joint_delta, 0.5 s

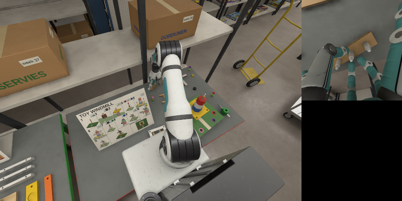R joints 21 60 77 0 43 -36, 650 -225 44, -1 0 -100, 96 26 -1, 28, tips 0 -22 147, 113 -36 129, 13 18 147, -13 18 147, -112 -36 130. Torso joints 734. Base. Camera 6 153 888, 49 -25 -83, -46 -89 0

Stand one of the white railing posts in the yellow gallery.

R501503500501495499489t500506500i500500499m496495500r503496500l499500499 B500500500
